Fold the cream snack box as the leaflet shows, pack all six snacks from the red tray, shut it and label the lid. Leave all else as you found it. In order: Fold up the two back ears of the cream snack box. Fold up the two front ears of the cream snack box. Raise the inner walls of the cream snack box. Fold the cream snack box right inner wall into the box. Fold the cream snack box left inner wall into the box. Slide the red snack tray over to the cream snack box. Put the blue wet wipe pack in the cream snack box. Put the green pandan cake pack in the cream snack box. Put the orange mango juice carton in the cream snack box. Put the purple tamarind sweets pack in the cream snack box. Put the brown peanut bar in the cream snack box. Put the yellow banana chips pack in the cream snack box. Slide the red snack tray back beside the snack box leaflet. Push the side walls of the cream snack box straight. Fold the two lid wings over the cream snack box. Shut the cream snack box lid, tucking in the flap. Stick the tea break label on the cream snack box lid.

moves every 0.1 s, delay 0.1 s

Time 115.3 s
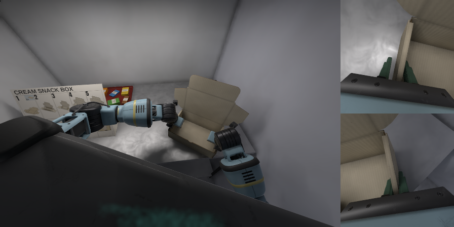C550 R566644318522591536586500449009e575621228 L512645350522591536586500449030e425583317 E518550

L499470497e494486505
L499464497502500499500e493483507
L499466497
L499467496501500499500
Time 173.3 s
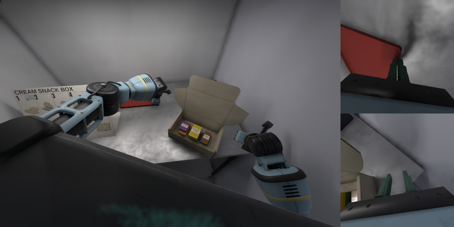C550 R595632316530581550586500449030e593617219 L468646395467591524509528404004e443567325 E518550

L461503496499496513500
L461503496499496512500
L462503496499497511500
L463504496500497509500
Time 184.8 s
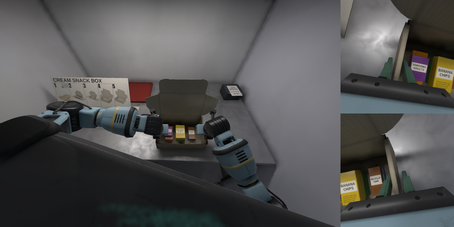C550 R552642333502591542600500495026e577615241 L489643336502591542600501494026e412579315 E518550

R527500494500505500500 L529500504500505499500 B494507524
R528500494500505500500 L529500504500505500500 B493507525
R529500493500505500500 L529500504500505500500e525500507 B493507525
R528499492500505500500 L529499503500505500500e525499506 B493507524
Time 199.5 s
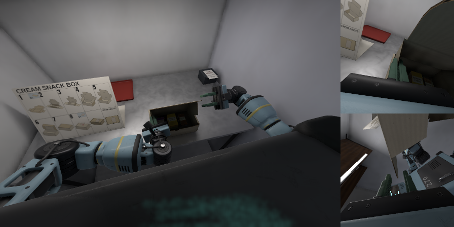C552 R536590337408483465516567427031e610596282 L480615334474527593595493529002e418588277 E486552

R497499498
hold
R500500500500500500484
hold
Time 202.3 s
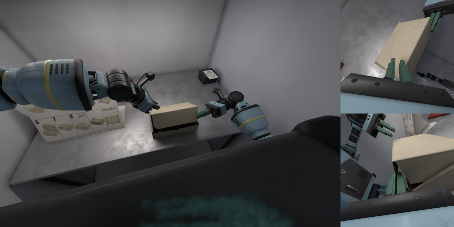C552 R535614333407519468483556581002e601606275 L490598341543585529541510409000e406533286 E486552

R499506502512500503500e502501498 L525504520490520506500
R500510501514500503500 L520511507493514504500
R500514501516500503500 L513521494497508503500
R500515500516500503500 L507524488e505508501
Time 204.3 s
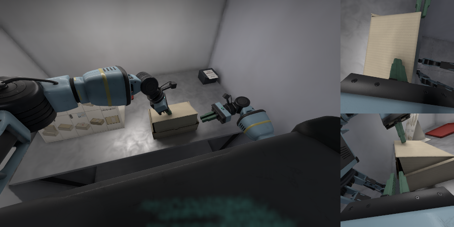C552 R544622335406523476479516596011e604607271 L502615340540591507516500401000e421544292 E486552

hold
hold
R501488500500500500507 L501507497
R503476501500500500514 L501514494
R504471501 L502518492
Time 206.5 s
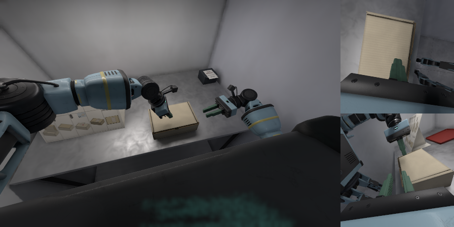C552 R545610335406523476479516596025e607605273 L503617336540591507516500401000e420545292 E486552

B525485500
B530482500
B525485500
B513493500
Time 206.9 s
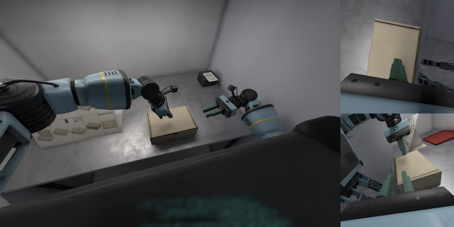C552 R545610335406522476479517596025e607604272 L503617336540591506516500401000e420545292 E486552

hold
hold
hold
hold
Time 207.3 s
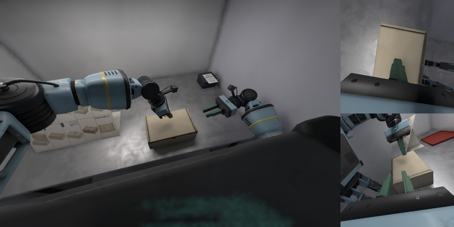C552 R545610335406523476479516596025e607605273 L504617337540591507516500401000e420545293 E486552

hold
hold
hold
hold
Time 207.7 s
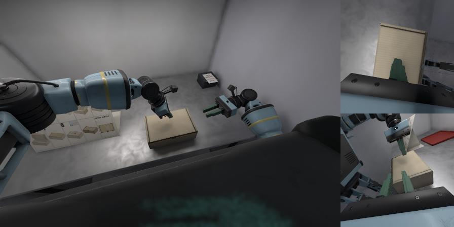C552 R545610335406523476479516596025e607604272 L503617336540591507516500401000e420545292 E486552

hold
R509504504498518498500
R519507506496537497500
R527508506496546496500
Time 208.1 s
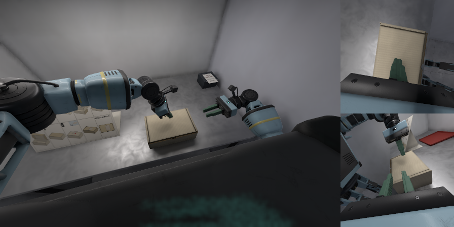C552 R548611336403524492497519598025e612606260 L503617336540591506516500401000e420545291 E486552

R529507507496547496500
R529508509495545497500e500507434
R530508510495544498500e492506444
R530507512495542500500e491503456
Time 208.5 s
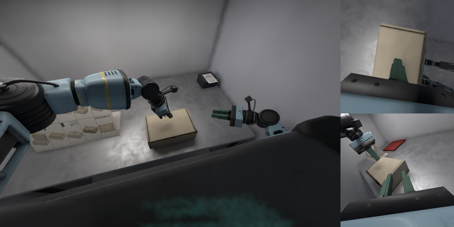C552 R560615339421531552560524577025e613609232 L503617336540591507516500401000e420545292 E486552

R527505515494538503500e481510472
R524505518494535505500e462522487
R520505527493531509500e454527504
R516503536492528514500
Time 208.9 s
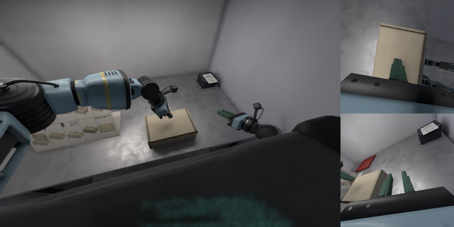C552 R571617346457534584589533532025e600616226 L503617336540591507516500401000e420545292 E486552

R515504550491527521500
R515504563490528528500
R514504570490528532500
R513504571490528533500
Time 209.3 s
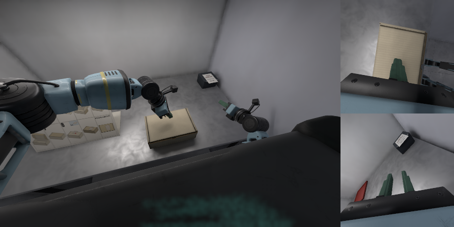C552 R579618368482535592577564491025e575624250 L503617336540591507516500401000e420545292 E486552

R512504570490528532500
R511505569490528532500
R508508565493524530500
R505511559497518527500
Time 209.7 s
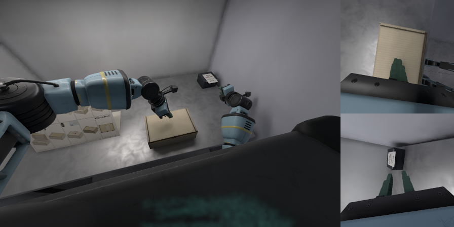C552 R586620398501542591528587459025e556613282 L503617336540591507516500401000e420545292 E486552

R502514545502507519500e499473539
R499515530507498510500e511485521
R497518521510493506500e519492511
R497515517511493504500e521492510
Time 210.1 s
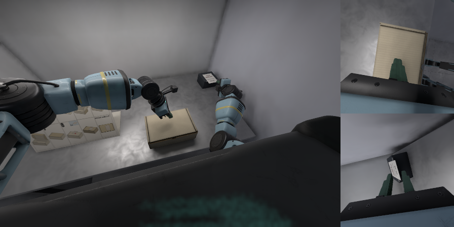C552 R587627414498537593504593463025e560605293 L503617336540591507516500401000e420545292 E486552

R499510510507496503500
hold
hold
hold
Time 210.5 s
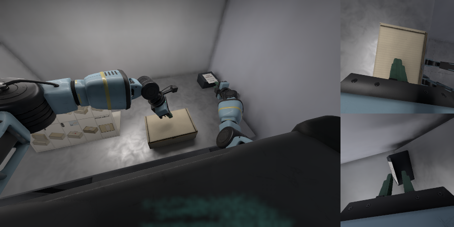C552 R587630418493529595502596471025e563604295 L503617336540591507516500401000e420545292 E486552

hold
R499500502 L498500499
R497500512 L486498495500499500500
R494499521 L473495491500497500500
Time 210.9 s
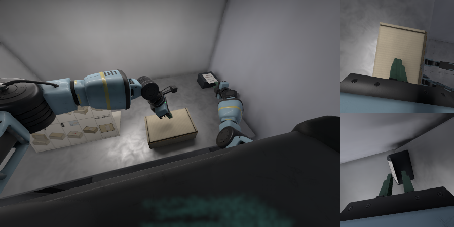C552 R586630420492529595502596471025e564602296 L501617335540591507517500401000e417544291 E486552

R494499521500500499500 L467493489500497500500
R495500515500500499475 L468493488500497500500e469490487
R499500508 L469494488500497500500e471489486
R500499501 L471494488499498500500e473491486
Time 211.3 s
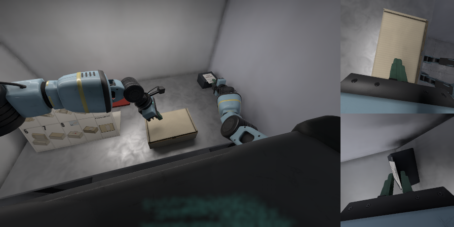C552 R585630427493529595503596471006e568595303 L487614331540591509521501402000e404540286 E486552

R502492493504500501500 L481496492499499500500
R504488486507500501500
R506472482508500501500
R505461481508500501500
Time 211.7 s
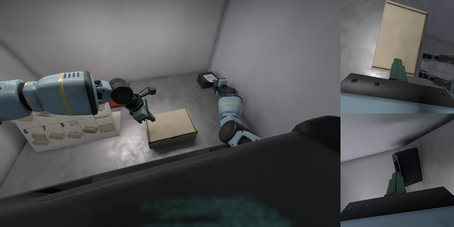C552 R586623422492521598502598480000e564602297 L482613329540591509522500403000e399539283 E486552

R503461476508500501500
R502464471507500501500
R502466467507500501500
R502467465508500501500
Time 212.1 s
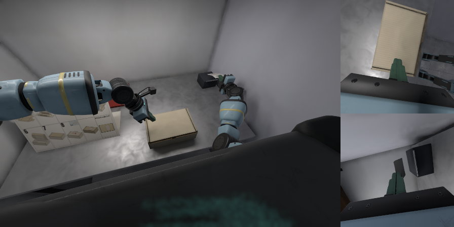C552 R587607410492510599501599490000e557610287 L482613329540591509522500403000e399539283 E486552

R502468463508500501500e487514476
R502469466507500501500e488511479
R501480479505499501500e494507488
R500494493
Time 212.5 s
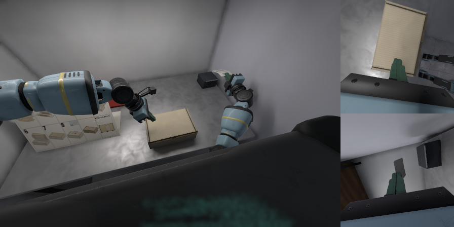C552 R588595397492501600500600499000e553614279 L482613329540591509522500402000e399539284 E486552

hold
hold
hold
hold
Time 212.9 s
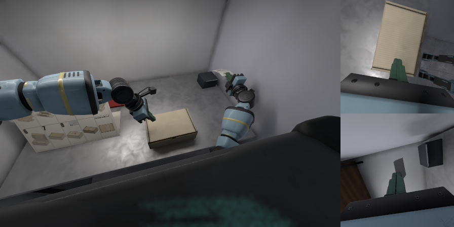C552 R588595397492500600500600500000e553615279 L482613329540591509522500403000e399539283 E486552

hold
hold
R499500500
R498500500
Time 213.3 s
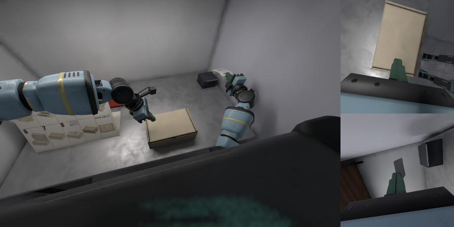C552 R588595397492500600500600500000e553615279 L482613329540591509522500403000e399539283 E486552

R495499500e503502497
R493499500500499500500e507503495
R491500500e508504494
R488500500501498500500e508504493
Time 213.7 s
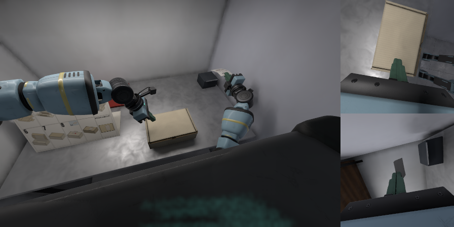C552 R585595397491500600500600500000e555616277 L482613329540591509522500403000e399539284 E486552

R486501499e511506491
R485500499e513506490
R484503498500499500500e514506489
R483502497e516506488
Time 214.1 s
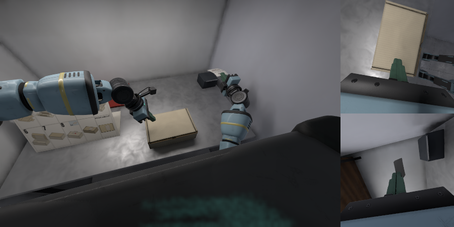C552 R578595397489499599500600501000e559618273 L482613329540591509522500403000e399539284 E486552

R481503496501500500500e516506487
R481503495501501500500e515506487
R482503494501502501500e512505488
R483504493501502501500e508504488
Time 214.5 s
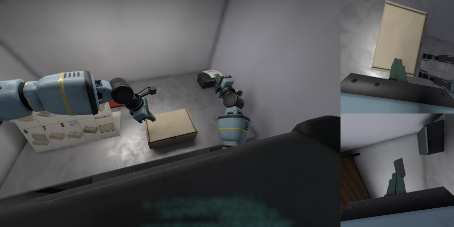C552 R570597395491498600500600502000e565621267 L482613329540591509522500403000e399539283 E486552

R483504492501502500500e504503489
R484504491500503500500e501503490
R485504491500503500500e498504490 L500501500
R485503491501503500500e496503490
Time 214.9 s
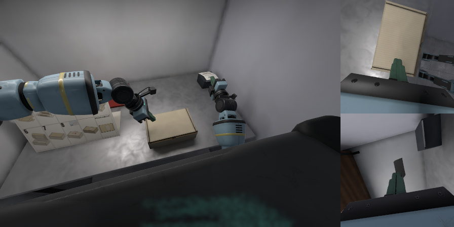C552 R563598391495498600500600502000e565622263 L482613329540591509522500403000e399539284 E486552

R485503490501503500500e495503490
R485502489501503500500e494503490
R485504488500503500500e494503489
R485502488500503501500e495502489
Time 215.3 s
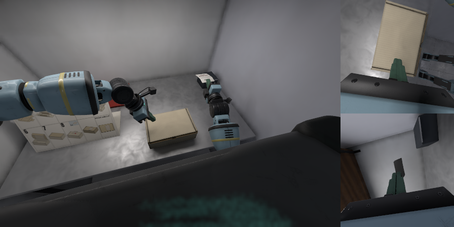C552 R557599387499497600500600503000e563623258 L482613329540591509522500403000e399539284 E486552

R484502486500503501500e497502489
R484503485501503500500e499503488
R484502484501503500500e502503488
R483502482500503500500e507502489
